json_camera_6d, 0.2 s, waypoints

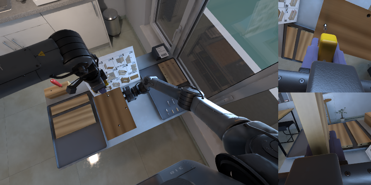R -159 47 781, -91 38 -15, -40 -87 30, 20. L -177 -20 565, -1 34 94, 53 80 -28, 26. Base. Camera 960, 0 -33 -94
{"right": {"position": [-0.159, 0.047, 0.781], "rotation": [0.017, -0.333, -0.943, -0.404, -0.865, 0.298], "gripper": 0.020}, "left": {"position": [-0.177, -0.020, 0.565], "rotation": [0.845, -0.501, 0.187, 0.535, 0.796, -0.282], "gripper": 0.026}, "base": [0.000, 0.000, 0.000]}

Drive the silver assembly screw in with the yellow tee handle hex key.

{"right": {"position": [-0.159, 0.046, 0.781], "rotation": [0.007, -0.336, -0.942, -0.402, -0.863, 0.305], "gripper": 0.000}, "left": {"position": [-0.177, -0.021, 0.567], "rotation": [0.845, -0.501, 0.187, 0.535, 0.797, -0.282], "gripper": 0.000}, "base": [0.000, 0.000, 0.000]}
